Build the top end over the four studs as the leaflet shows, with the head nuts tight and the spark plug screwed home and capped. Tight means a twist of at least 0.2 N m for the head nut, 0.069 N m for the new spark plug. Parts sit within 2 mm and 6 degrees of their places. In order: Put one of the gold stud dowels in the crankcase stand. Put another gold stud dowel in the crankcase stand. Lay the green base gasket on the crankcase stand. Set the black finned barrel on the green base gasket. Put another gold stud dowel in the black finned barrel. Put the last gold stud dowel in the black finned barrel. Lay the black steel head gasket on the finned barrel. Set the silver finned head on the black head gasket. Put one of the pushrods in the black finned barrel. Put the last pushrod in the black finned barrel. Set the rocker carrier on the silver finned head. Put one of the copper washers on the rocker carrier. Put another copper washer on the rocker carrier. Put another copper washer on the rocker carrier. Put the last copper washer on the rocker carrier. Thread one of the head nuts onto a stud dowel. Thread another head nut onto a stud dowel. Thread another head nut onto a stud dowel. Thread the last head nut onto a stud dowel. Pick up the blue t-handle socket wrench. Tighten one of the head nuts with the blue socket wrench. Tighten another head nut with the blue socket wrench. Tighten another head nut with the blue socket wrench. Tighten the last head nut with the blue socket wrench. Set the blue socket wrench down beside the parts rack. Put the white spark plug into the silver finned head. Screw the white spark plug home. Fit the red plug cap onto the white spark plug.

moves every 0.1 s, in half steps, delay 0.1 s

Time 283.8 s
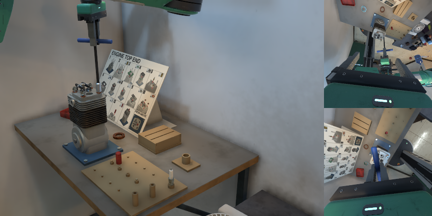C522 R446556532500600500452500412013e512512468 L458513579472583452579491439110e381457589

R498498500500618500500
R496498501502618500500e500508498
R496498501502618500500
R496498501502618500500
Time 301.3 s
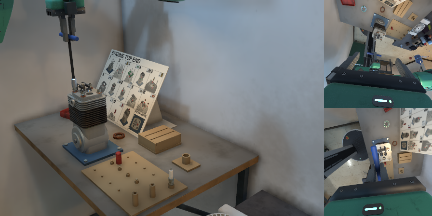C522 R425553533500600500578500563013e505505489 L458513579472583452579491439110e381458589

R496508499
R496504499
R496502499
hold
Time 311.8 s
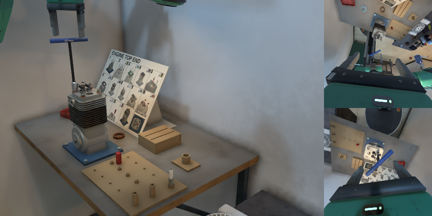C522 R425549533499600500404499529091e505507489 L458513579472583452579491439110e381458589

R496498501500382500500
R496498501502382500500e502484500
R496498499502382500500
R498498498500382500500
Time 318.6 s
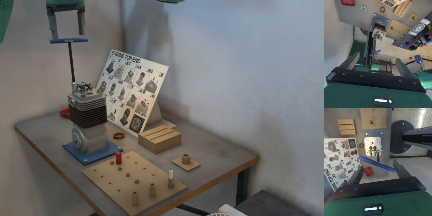C522 R425549534500600499441499419091e505505489 L458513579472583452579491439110e381458589

R496498499500382500500
R496498499502380500500
R496498499502380500500
R498498498500382500500
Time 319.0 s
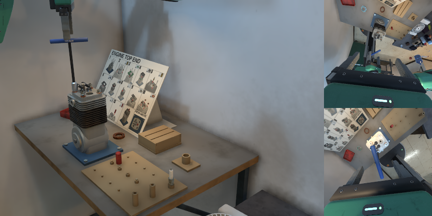C522 R425549534500600500526500403091e505504490 L458513579472583452579491439110e381458589

R498498498500382500500
R498498500500382500500e504488497
R498498500500382500500
R498498500500382500500
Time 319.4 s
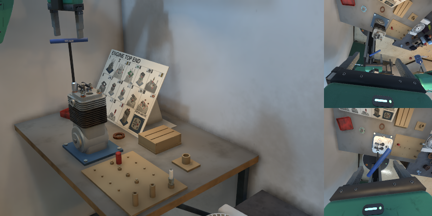C522 R425549534500600500591500459091e505503490 L458513579472583452579491439110e381458589

R498500498502380500500
R498500498502380500500
R497502496500390500500
R496522499500432500500
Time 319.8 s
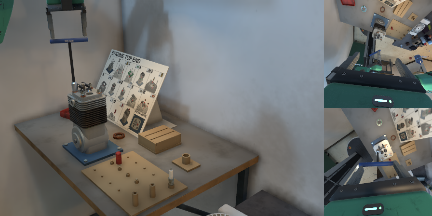C522 R425549533500600500589500545091e506502489 L458513579472583452579491439110e381458589

R496540499500476500500
R496530499
R498510498
hold
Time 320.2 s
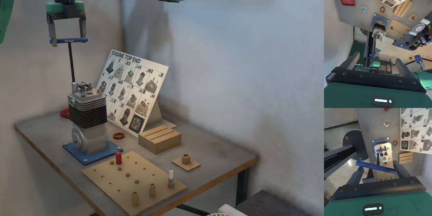C522 R425555533500600500578500562091e505505489 L458513579472583452579491439110e381458589

R496498499500500500500
R496498501500508500460
R496498501500550500460
R496498499500594500460
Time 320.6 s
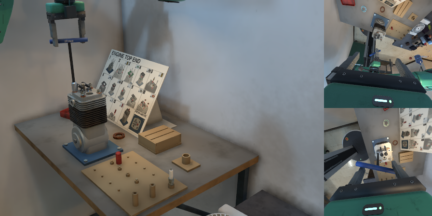C522 R425555533500600500583500557071e505505489 L458513579472583452579491439110e381458589

R498500498500614500460e499510496
R498500498500618500467
R498498498500620500500
R498498498500620498500
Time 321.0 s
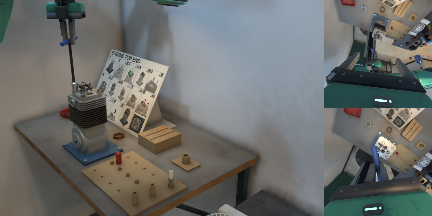C522 R425555533499600500597501476013e505507488 L458513579472583452579491439110e381457589

R498498500498618498500
R498498500498618500500
R498498498500618500500
R496498499500618498500
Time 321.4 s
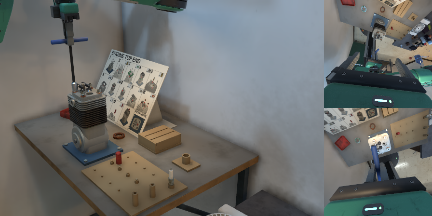C522 R425555534499600500542500409013e505511488 L458513579472583452579491439110e381458589

R496498499500620498500e500510500
R498498500500620500500
R498498500498618500500
R498498500498618498500e502494502
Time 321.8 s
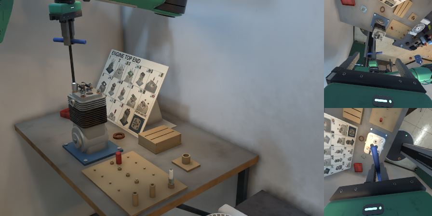C522 R425555534499600500455500411013e504514488 L458513579472583452579491439110e381458589

R498498498500618498500e506476501
R497498496500618498500
R497498496498620500500
R498498498498620500500
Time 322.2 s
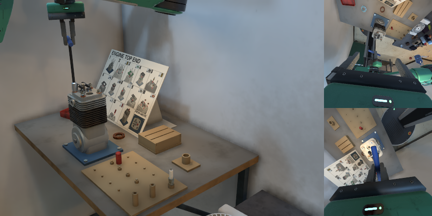C522 R425555533500600500402500478013e504513488 L458513579472583452579491439110e381457589

R496498499498618500500e498510500
R496500499498618500500e504480501
R496498499498618500500
R498498498498620500500
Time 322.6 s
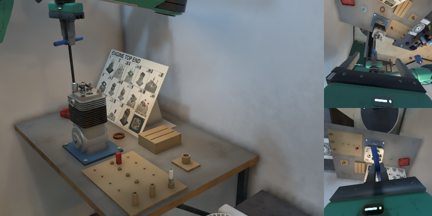C522 R425555533499600500422499563013e504513488 L458513579472583452579491439110e381458589

R498498498500620500500
R498498498500610500514e496512499
R498498498500568500509
R496500499500524500500
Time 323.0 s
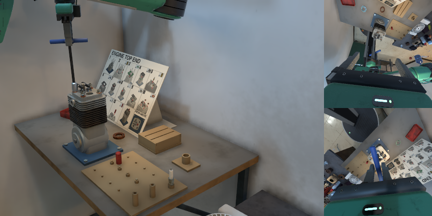C522 R425555533500600500493500600027e504516488 L458513579472583452579491439110e381458589

R496500499
hold
hold
hold
R498474498500452500540
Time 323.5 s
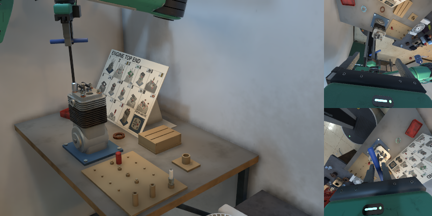C522 R425556533499600500497500600022e504516488 L458513579472583452579491439110e381458589

R496454499500402500540e506448511
R496464499500382500540e507434509
R496486501500380500540e505456503
R498498500500382500528e502480500
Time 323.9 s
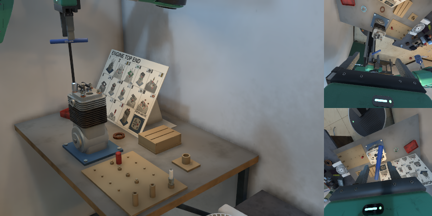C522 R425549533499600500443500582062e505507489 L458513579472583452579491439110e381458589

R498500498500382500500
R500500498500382500500
R498498498500380500500
R498498498500380500500
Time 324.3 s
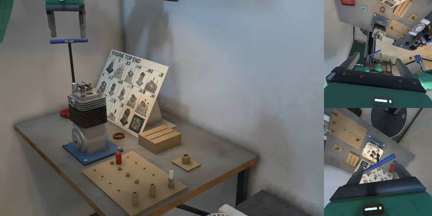C522 R425549533499600500400499507090e505504489 L458513579472583452579491439110e381458589

R496498499502382500500
R496498501502382500500e504488497
R496498501500382500500
R498498500500382500500
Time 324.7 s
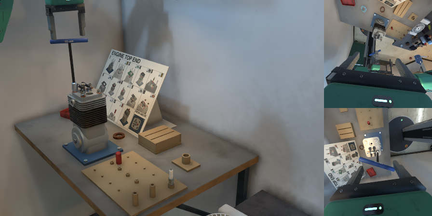C522 R425549533499600500432500426090e505503489 L458513579472583452579491439110e381457589

R498498498500382500500
R498498498502382500500
R498498498502380500500
R498498498500380500500
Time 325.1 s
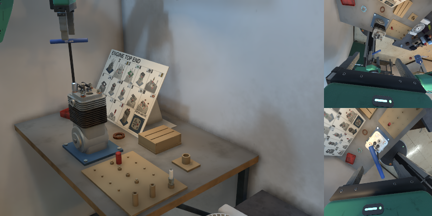C522 R425549534499600500514500401090e506501489 L458513579472583452579491439110e381457589

R498498498500382500500
R498500500502382500500e502492498
R498500500502382500500
R496498499500382500500
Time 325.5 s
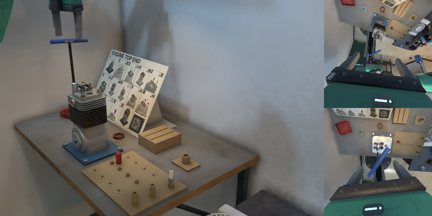C522 R425549533500600500586500449090e506500489 L458513579472583452579491439110e381457589

R496498499500382500500
R496498499502380500500
R496502499500388500500
R498524500500432500500
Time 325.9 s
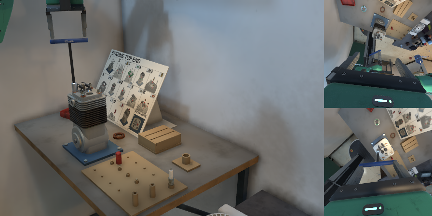C522 R425549533500600500593500536090e506499489 L458513579472583452579491439110e381458589

R498542500500476500500
R498532498
hold
hold
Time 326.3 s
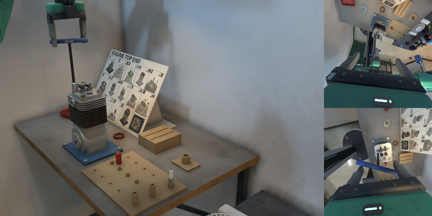C522 R425556533500600500578500563090e506503489 L458513579472583452579491439110e381458589

hold
R496498501500550500460e502500498
R496498501500600500460
R498500500500618500460
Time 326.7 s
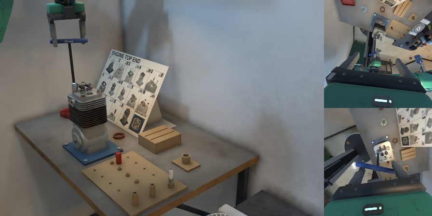C522 R425556533500600500595500530060e505503489 L458513579472583452579491439110e381457589

R498500498500618500460
R498498498500618498467
R498498498500618498500
R496498499500620500500e500510498
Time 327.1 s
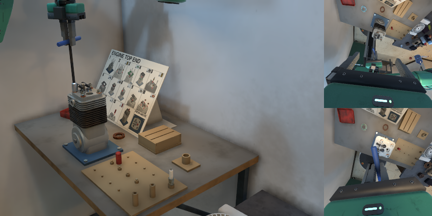C522 R425556533500600500589500455014e505506489 L458513579472583452579491439110e381457589

R496498499500620500500
R496498499500618500500
R498498498500618500500
R498498498498618500500
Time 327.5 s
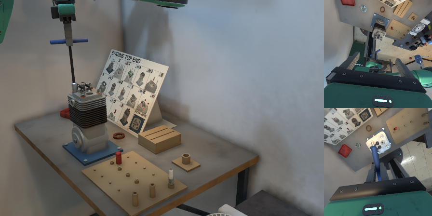C522 R425556533500600500521500402013e505509488 L458513579472583452579491439110e381458589

R498498498498620500500
R496496499498620498500
R496496499498618498500
R496496501498618500500
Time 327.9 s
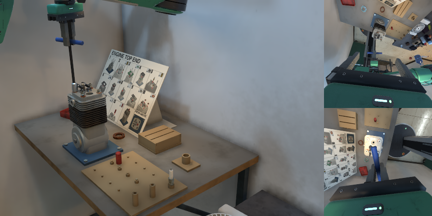C522 R425556533500600500437500423013e504513488 L458513579472583452579491439110e381458589

R498498498500618500500e496508499
R498498498500618500500
R498498498500620500500e502486500
R498498500498620500500e504482501
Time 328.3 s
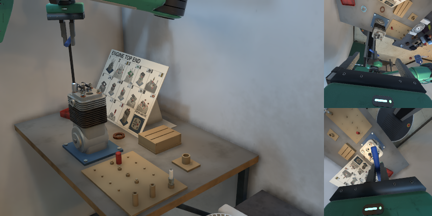C522 R425556533499600500401499512013e504514488 L458513579472583452579491439110e381457589

R498498500498618500500
R498498498498618498500
R495498497500620498500
R495498497500620500500
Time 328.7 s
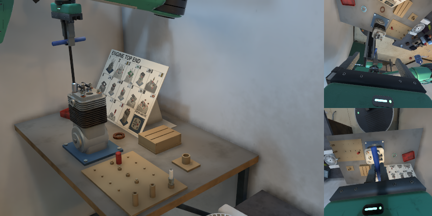C522 R425556534500600500438500578013e504515488 L458513579472583452579491439110e381458589

R498498498500610500514
R498498498498570500509e501506496
hold
R496498499500504500500
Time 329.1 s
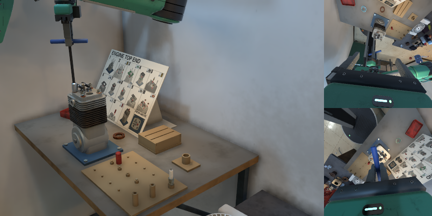C522 R425556533500600500497500600013e503518488 L458513579472583452579491439110e381458589

hold
hold
hold
hold
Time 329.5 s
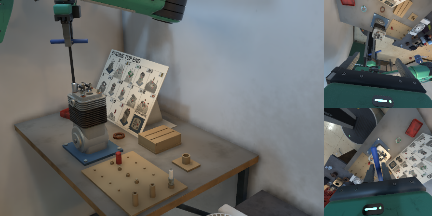C522 R425556533500600500497500600022e503518488 L458513579472583452579491439110e381458589

R498476500500450500540
R498454500500402500540e509452509
R498464500500384500540e513432506
R496488499500382500535e510450501
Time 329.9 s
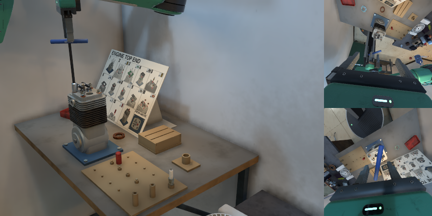C522 R425550533500600500453500588062e504513489 L458513579472583452579491439110e381458589

R498498498500382500500
R498498498500382500500
R498498498500382500500
R496498499500382500500
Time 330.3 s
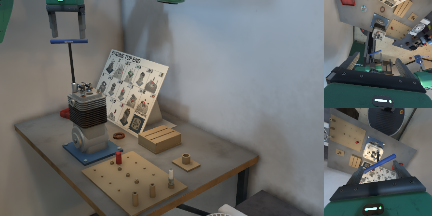C522 R425550533500600500402500519090e505506489 L458513579472583452579491439110e381458589

R496498499500382500500
R498502498500390500500
R498524498500432500500
R498542500500476500500
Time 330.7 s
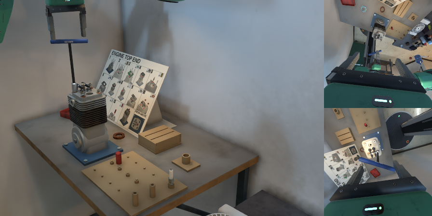C522 R425551533499600500419499441090e505505489 L458513579472583452579491439110e381458589

R498530500
hold
hold
hold
R498498498500500498460
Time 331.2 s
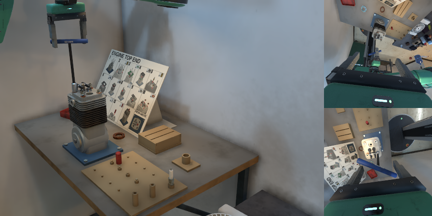C522 R425556534499600499422499438090e505509488 L458513579472583452579491439110e381458589

R498500498500500500460
R498500498500500500460
R498498498500500500460
R496498501500500500460
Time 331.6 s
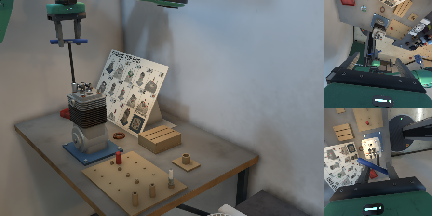C522 R425556533500600499422499438038e505509488 L458513579472583452579491439110e381458589

R496498501502500500473
hold
hold
R498498500500512500500
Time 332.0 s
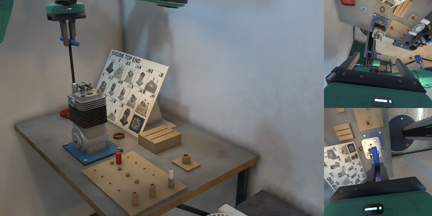C522 R425556533500600500422500438013e505509488 L458513579472583452579491439110e381458589

R496498501500534500500
R496498499500548500500e498500500
R496498499500554500500
R496498499500548500500
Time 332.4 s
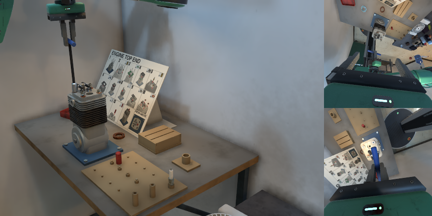C522 R425556533500600500409500458013e505509489 L458513579472583452579491439110e381458589

R496498499500534500500
R498498498500524500500
R498498498500520500500
R498498498500520500500
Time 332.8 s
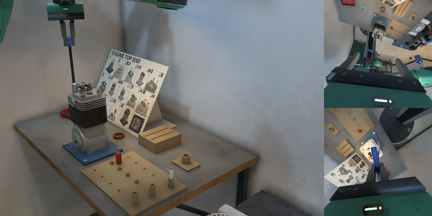C522 R425556533500600500402500479013e505510488 L458513579472583452579491439110e381458589

R498498500500522500500
R498498500500522500500
R498498500500522500500
R498498500500522500500
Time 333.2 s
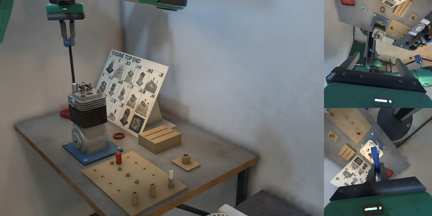C522 R425556533499600500400499492013e505510488 L458513579472583452579491439110e381458589

R498498500500522500500
R498498498500498500500
hold
hold
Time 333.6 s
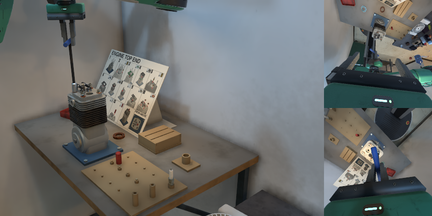C522 R425556533499600500400499496013e505511488 L458513579472583452579491439110e381458589

hold
hold
R496484499
R496470499500492500500
R496462499500452500500
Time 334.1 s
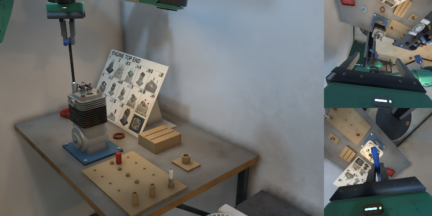C522 R425554533499600500400499495013e505510488 L458513579472583452579491439110e381458589

R498460498500410500500
R499472496500392498500
R503488492500388498500
R508496485500386500500
